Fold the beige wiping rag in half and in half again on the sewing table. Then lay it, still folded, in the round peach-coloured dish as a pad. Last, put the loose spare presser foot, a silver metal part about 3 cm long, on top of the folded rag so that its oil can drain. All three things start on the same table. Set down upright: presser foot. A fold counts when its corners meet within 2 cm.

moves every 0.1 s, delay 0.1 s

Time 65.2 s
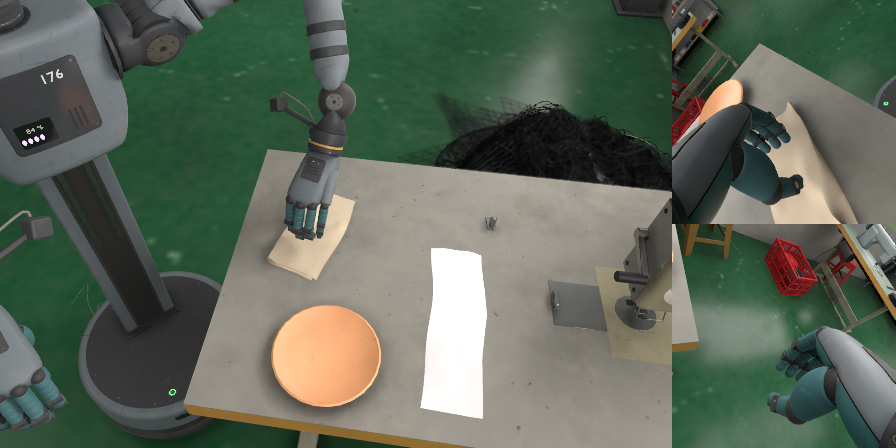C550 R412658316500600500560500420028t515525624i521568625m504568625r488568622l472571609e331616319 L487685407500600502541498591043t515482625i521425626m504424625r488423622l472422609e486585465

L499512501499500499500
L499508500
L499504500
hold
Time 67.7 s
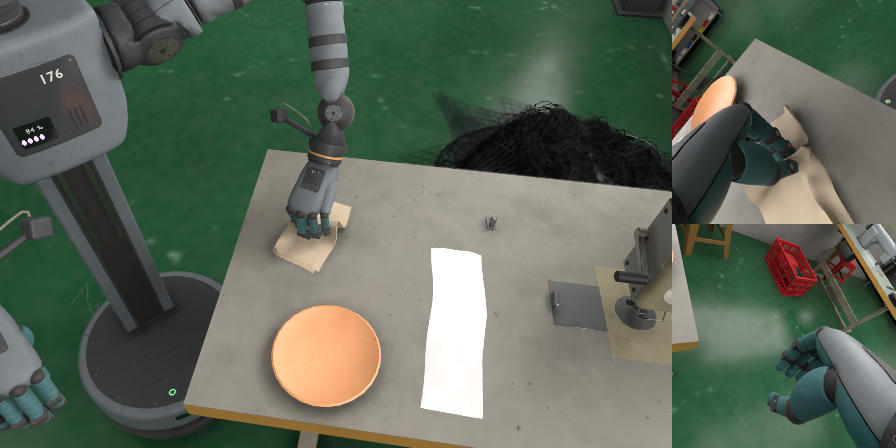C550 R412658316500600500560500420028t515525624i521568625m504568625r488568622l472571609e331616319 L487690406501600501540498591000t515465626i521449626m504449626r488451622l472450610e488590465

Lt501483495i499506498m500501498
Lt501480494i499508497
hold
hold
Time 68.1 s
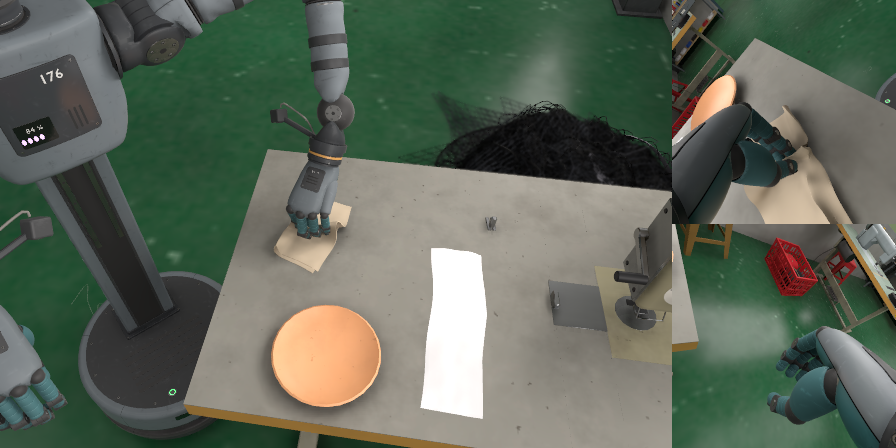C550 R412658316500600500560500420028t515525624i521568625m504568625r488568622l472571609e332616319 L487690406501600501540498591000t515463626i521448626m504448626r488453622l472451610e488590465

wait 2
L499496501
L498489499498500501500
L495480492497501502500
L491472485496501502500
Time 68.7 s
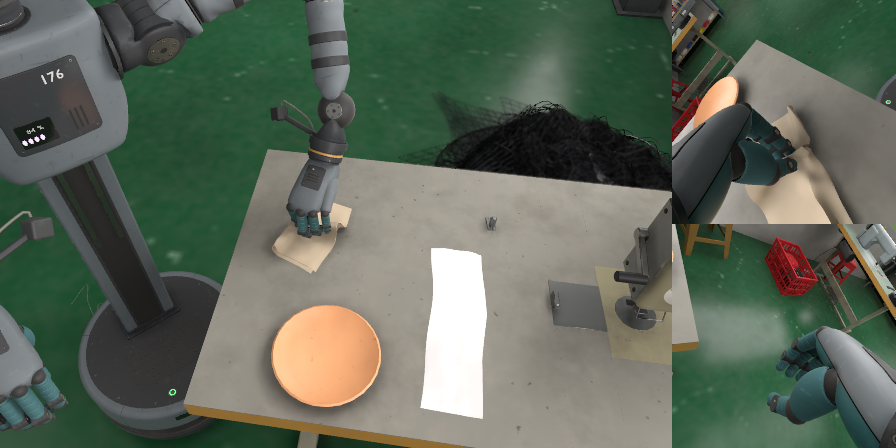C550 R412658315500600500560500420028t515525624i521568625m504568625r488568622l472571609e331616319 L487688406500600500540500591000t515462625i521448626m504448626r488453622l472451610e487589466

L487466476495500502500
L484464470494500503500
L483465467494500503500
L485469469494500502500
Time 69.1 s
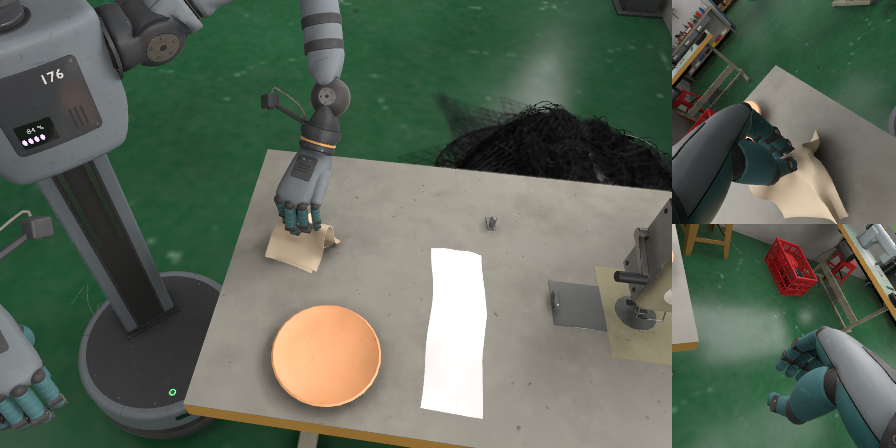C550 R412658316500600500560500420028t515525624i521568625m504568625r488568622l472571609e331616319 L482674396497600493541508591000t515461625i521448626m504447626r488453622l472451610e485581464

L490482482496500501500
L496494495
hold
hold
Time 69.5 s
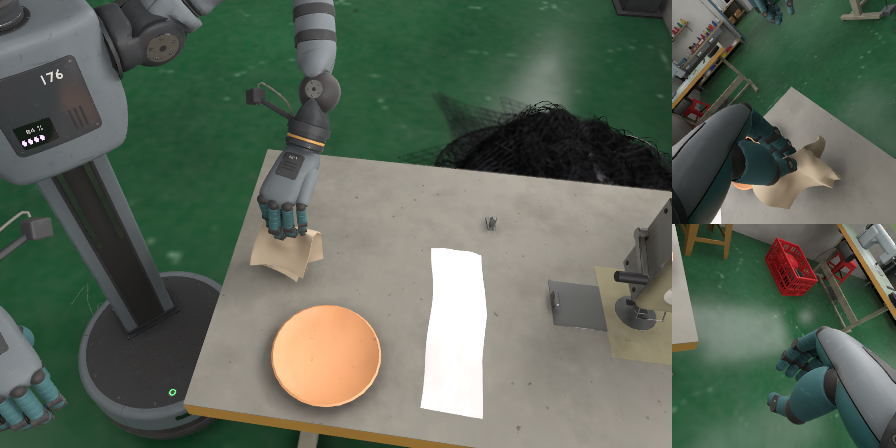C550 R412658315500600500560500420028t515525624i521568625m504568625r488568622l472571609e331616319 L478665387495599488541513590000t515461625i521448626m504447626r488453622l472451610e484578462

hold
hold
hold
hold
